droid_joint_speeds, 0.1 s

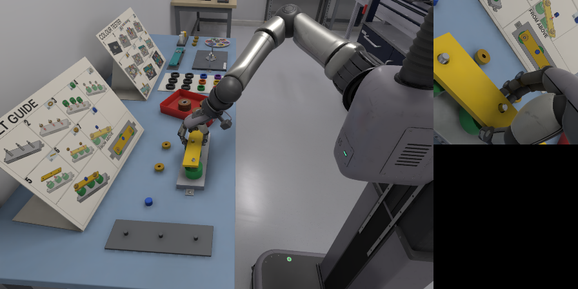R joints 117 58 46 123 52 52 -101, 479 -157 876, -2 -1 -100, 100 3 -2, 39, tips 13 14 104, 20 65 105, 5 65 105, -9 36 47. Torso joints 744. Base. Camera 374 466 1396, 5 -77 -64, -100 -9 3

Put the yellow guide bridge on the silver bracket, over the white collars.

[0.04, 0.04, -0.01, 0.05, 0.01, 0.03, -0.01, 0.70, -0.010, -0.100, 0.030, 0.000, 0.050, 0.010, 0.000, 0.060, 0.020, 0.000, 0.000, 0.000, 0.000, 0.000, 0.000, 0.00]
